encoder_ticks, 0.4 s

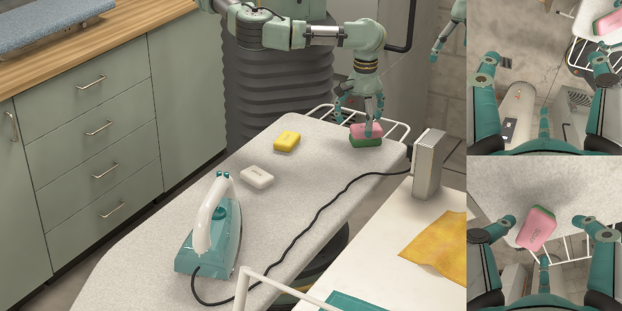R joints 88 -7 -92 70 -125 106 47, 496 125 939, 0 0 -100, -100 6 0, 100, tips 0 -58 147, 50 29 147, -50 29 146. L joints 112 49 -97 78 -123 127 -105, 542 364 1122, 0 0 -100, 0 -100 0, 142, tips 0 82 147, 71 -41 147, -71 -41 147. Torso joints 380. Camera 1985 -434 1799, -85 12 -52, 17 99 -4
3049,1966,1001,2842,623,3254,2581,100,0,-58,147,50,29,147,-50,29,146,3319,2601,944,2937,644,3498,850,142,0,82,147,71,-41,147,-71,-41,147,380

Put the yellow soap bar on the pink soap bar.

3094,2105,990,3028,663,3248,2430,100,0,-59,147,50,29,147,-50,29,147,3319,2601,944,2937,644,3497,850,142,0,82,147,71,-41,147,-71,-41,147,380
